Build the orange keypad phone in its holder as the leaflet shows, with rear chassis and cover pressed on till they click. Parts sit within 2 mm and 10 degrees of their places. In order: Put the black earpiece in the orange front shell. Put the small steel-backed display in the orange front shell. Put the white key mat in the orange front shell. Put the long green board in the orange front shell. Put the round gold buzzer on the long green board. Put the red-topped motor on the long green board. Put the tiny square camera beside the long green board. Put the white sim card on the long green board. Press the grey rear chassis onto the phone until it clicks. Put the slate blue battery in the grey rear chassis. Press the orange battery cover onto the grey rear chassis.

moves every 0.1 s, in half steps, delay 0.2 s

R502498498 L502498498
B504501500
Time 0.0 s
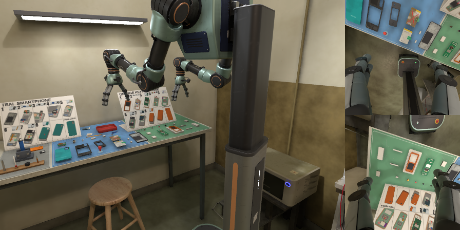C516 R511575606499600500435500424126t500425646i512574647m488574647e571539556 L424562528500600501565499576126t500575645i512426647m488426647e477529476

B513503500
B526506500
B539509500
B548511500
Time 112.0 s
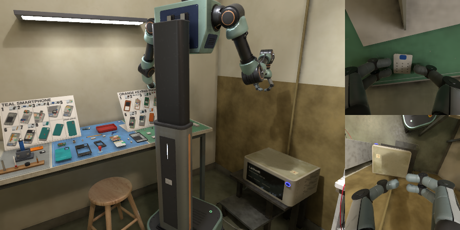C516 R650567598501600501431500573013t500485630i512514630m488515631e608533534 L454631697499600499406499467042t500530629i512471631m488471631e452527631

L500508498
L500506500
L498504498
hold
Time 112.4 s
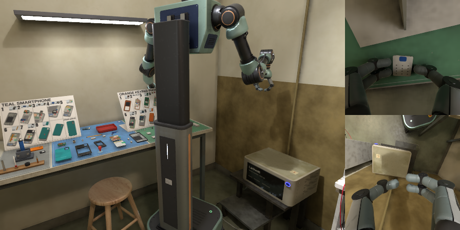C516 R650567598501600501431500573013t500485630i512514630m488515631e608533534 L454633698499600499406499467042t500530629i512471631m488471631e455527632

hold
hold
Li500500501m500499501
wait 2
Lt500494500i500505500m500505500
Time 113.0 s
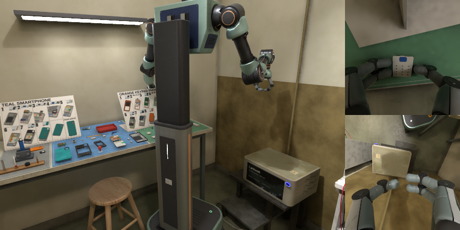C516 R650567598500600501431500573013t500485630i512514630m488515631e608533534 L454634698499600499406499467042t500530629i512471630m488471630e455526633

L498502498
hold
Li500505500m500505500
Lt500502500i500500501m500501500
Lt500500499i500501500m500502500
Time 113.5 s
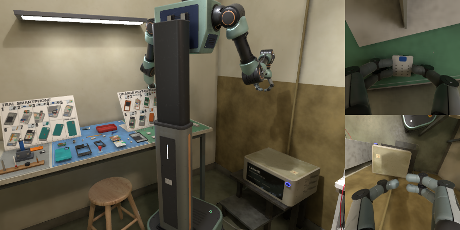C516 R650567598500600501431500573013t500485630i512514630m488515631e608533534 L454634698499600500406499467034t500526630i512475630m488475630e456526634

Li500501499
Lt500497499i500503499m500503499
hold
hold
Li500502500
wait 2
L499496496
L499492494
L497488494
L499484496
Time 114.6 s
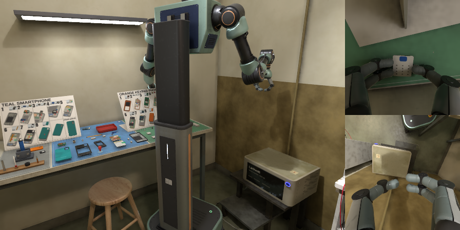C516 R650567598500600501431500573013t500485630i512514630m488515631e608533534 L454634698499600499406499467033t500526629i512476630m488476630e456526633

L500482500
L502484500
L500488498
hold
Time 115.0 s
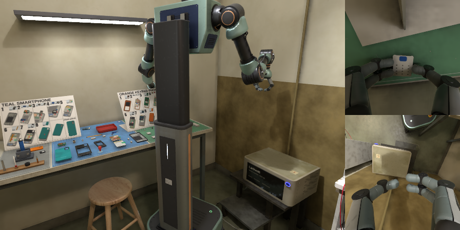C516 R650567598501600501431500573013t500485630i512514630m488515631e608533534 L454631698499600499406499467033t500526629i512476630m488476630e452527631

hold
hold
hold
L504482499
L506466499
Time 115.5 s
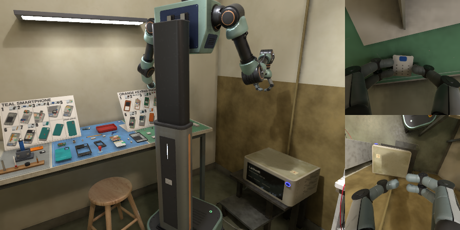C516 R650567598501600501431500573013t500485630i512514630m488515631e608533534 L454630698499600499406499467033t500526629i512476630m488476630e451527630

L510452502500498500500
L517448505500496498500
L530450514500494498500
L543460520500494500500t500497500i500503500
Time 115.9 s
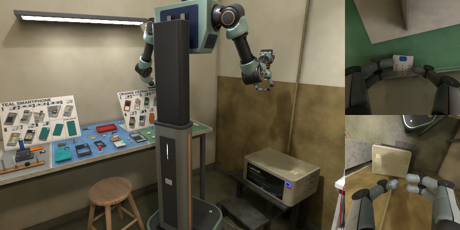C516 R650567598500600501431500573013t500485630i512514630m488515631e608533534 L456624698499600499406499466033t500526629i512476630m488476630e447527628

L557464528500492500500
L561468529500492500500
L563472529500492500500
L561476525500490500500
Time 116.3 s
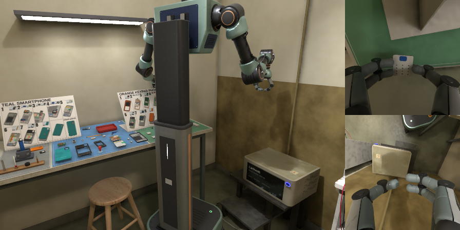C516 R650567598501600501431500573013t500485630i512514630m488515631e608533534 L463616702499600499407499462032t500526630i512476631m488476630e448526629

L555480516500480500500
L548480509500470500500
L547484503500464500500
L549484503502464500500
